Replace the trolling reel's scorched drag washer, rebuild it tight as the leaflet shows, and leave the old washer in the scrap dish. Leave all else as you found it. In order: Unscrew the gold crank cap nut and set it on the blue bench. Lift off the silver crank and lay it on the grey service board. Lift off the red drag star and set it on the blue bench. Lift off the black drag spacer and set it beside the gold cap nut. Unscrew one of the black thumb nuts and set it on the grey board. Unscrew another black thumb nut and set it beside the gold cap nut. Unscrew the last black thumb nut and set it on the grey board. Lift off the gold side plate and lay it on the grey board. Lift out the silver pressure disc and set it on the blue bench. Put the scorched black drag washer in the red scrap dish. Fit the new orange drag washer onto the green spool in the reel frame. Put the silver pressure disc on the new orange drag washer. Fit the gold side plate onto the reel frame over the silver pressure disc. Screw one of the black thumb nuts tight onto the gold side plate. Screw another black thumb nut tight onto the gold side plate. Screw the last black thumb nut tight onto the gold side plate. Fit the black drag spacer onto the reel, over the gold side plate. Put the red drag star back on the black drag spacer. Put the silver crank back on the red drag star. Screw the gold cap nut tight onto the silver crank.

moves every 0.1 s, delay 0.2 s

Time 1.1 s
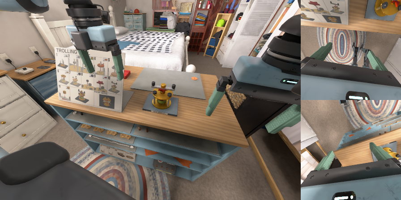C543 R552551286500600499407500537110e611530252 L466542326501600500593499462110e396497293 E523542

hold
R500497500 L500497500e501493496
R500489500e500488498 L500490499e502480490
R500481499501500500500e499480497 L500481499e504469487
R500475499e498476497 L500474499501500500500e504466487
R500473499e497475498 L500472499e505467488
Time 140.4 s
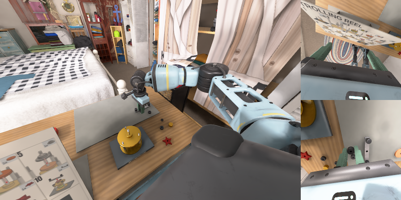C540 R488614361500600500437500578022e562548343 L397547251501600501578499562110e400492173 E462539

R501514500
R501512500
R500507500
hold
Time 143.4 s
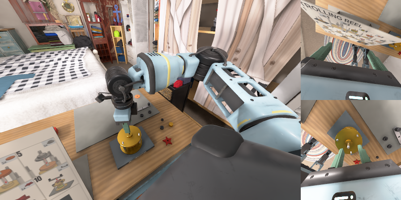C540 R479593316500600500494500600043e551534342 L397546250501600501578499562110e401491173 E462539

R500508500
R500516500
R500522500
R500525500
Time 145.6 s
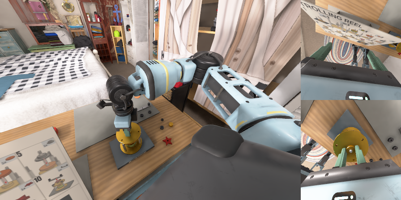C540 R479599315500600499495501600027e551536342 L397546250501600501578499562110e401491173 E462539

R488487528e497496499
R484494538e494501500
R482498544e491503499
R481501547e487504499
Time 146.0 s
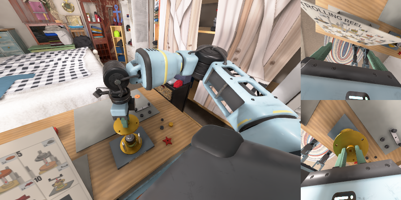C540 R477590319500600499495501600027e550532341 L397546250501600501578499562110e401491173 E462539

R481502547
R482508545
R482515543502500501500
R486529534
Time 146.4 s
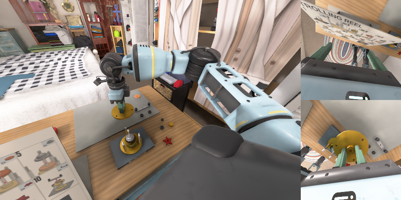C540 R469589338500600499495502600027e545534341 L397546250501600501578499562110e401491173 E462539

R490539524
R493546516
R495546510
R497540506
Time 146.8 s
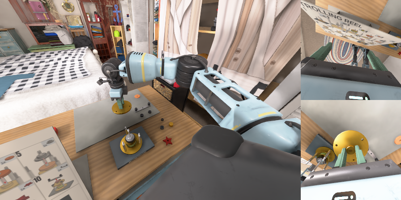C540 R462601355500600499495501600027e537541340 L397546250501600501578499562110e401491173 E462539

R498532504
R499523502
R500517500
R500512500
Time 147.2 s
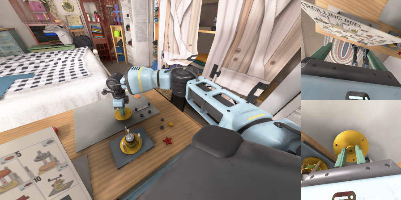C540 R460616359500600500495500600027e534550339 L397546250501600501578499562110e401491173 E462539

R500510500
R499505499
hold
hold
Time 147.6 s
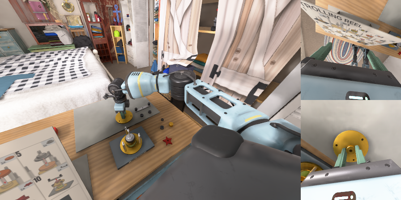C540 R460624359499600500495500600027e533553339 L397546250501600501578499562110e401491173 E462539

R500501500
R500499500
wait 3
R500500500500500500519
hold
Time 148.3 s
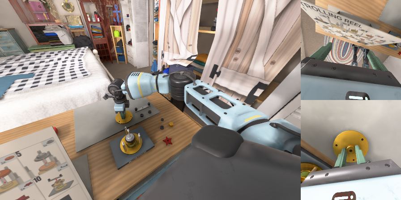C540 R460624359499600500495500600027e533554339 L397546250501600501578499562110e401491173 E462539

hold
hold
hold
R500494500
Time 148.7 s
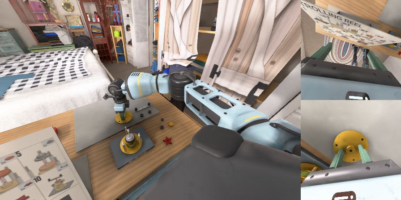C540 R460624359499600500495500600046e533554339 L397546250501600501578499562110e401491173 E462539

R501487500
R502475497
R503464494
R503455492
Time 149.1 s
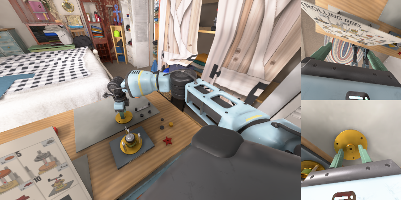C540 R460621358499600500495500600046e534552339 L397546250501600501578499562110e401491173 E462539

R504451490500500499503
R507454482
R512462472499500500494
R516477461
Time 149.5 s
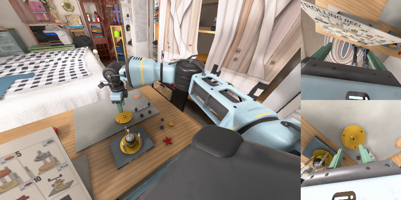C540 R462601354500600500495500600049e537543340 L397546250501600501578499562110e401491173 E462539

R519489454e522490503
R520498451e518493502
R520502451500500499497e514495501
R518502455
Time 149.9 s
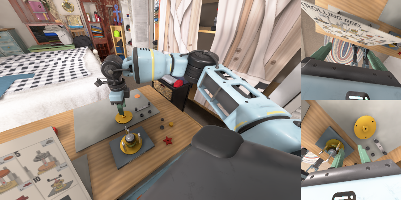C540 R470591337499600500495500600043e546536341 L398545250501600501578499562110e401491172 E462539

R517504460
R512503469
R508501479499500500500
R504501489
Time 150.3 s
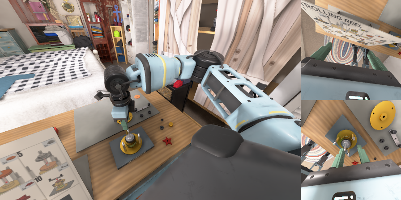C540 R477593319500600501495499600040e550536342 L397547250501600501578499562110e400491173 E462539

hold
R500500500
hold
R500500500
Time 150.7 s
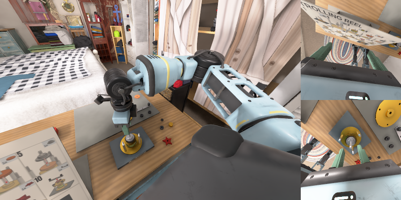C540 R479594315500600500495500600040e551536342 L397547250501600501578499562110e400491173 E462539

R500505500
R500511500
R500519500
R500525500
R500526500e497511501
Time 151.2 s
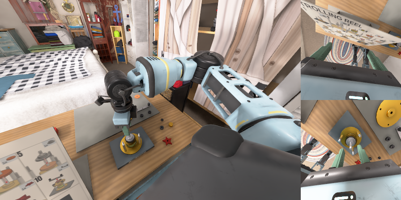C540 R479596315500600500495500600040e551537342 L397547250501600501578499562110e400491173 E462539

R500523500e499507501
R500517500
R500512500
R500508500
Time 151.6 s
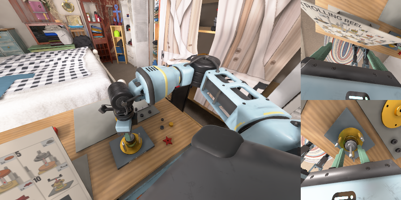C540 R479605314500600500495500600040e550541342 L397546250501600501578499562110e401491173 E462539

hold
hold
R500500500500500500474
hold
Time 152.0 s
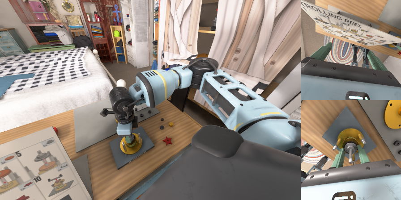C540 R479609315500600500495500600040e550543342 L397546250501600501578499562110e401491173 E462539

hold
hold
hold
hold
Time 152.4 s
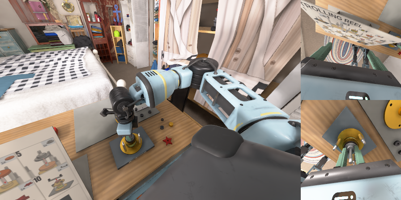C540 R479609315500600500495500600023e550543342 L397546250501600501578499562110e401491173 E462539

R500493500
R500485500
R500478499
R500475499
R500473500
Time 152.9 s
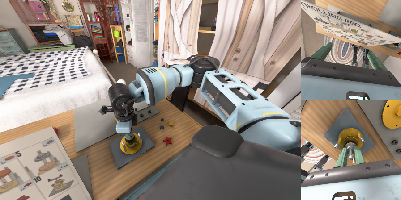C540 R479605314500600500495500600023e550541342 L397546250501600501578499562110e401491173 E462539

R501474500
R506475501
R514478503
R528487507
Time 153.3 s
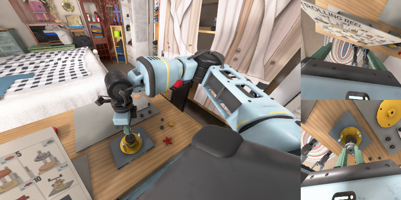C540 R479595314500600500495500600023e551536342 L397546250501600501578499562110e401491173 E462539

R541496511e545500501
R548500513e552502496
R550500513e555504493
R551500512
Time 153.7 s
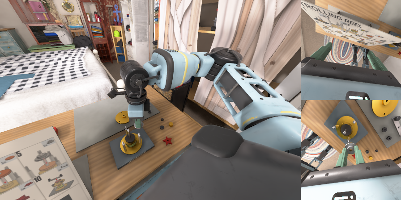C540 R493589318499600500495500600023e564534342 L397546250501600501578499562110e401491173 E462539

R551500512
R550501513
R550504513
R549510513
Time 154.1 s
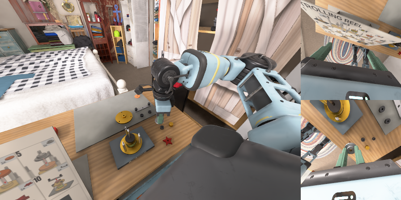C540 R515589324499600500495500600023e588538337 L397546250501600501578499562110e401491173 E462539

R545517512
R536530509
R526541506
R518546505
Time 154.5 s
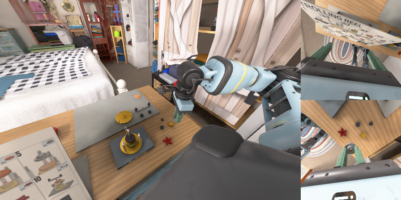C540 R533593329499600500495500600023e610544326 L397546250501600501578499562110e401491173 E462539

R513547504
R510541503
R507534502
R504525501
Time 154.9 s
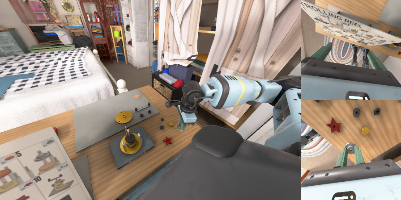C540 R543615331500600499495501600023e618549319 L397546250501600501578499562110e401491173 E462539

R501517500
R500513500
R500510500
R500506500
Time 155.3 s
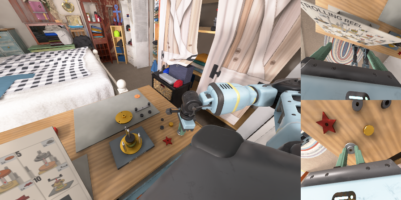C540 R544624331500600500495500600023e618551319 L397546250501600501578499562110e401491173 E462539

hold
hold
R500500501
hold
hold
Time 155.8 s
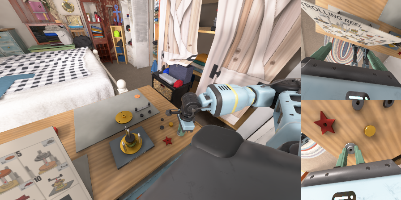C540 R544626332500600500495500600023e618551320 L397546250501600501578499562110e401491173 E462539

R500500500
R500500500500500500519
hold
hold
hold
